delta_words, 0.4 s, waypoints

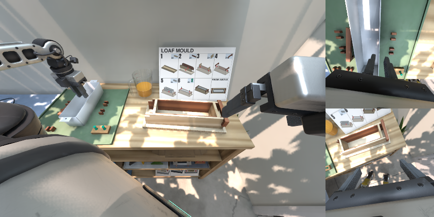R 187 163 129, 7 91 40, 99 0 -17, 110. L -396 351 408, 1 100 1, 98 -1 -19, 25. Base. Head 30 48. Camera 481, 0 74 67, 100 0 0

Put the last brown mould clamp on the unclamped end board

R right 0 L left 110 down 17 away 9 cw 1 tipleft 1 B500500500
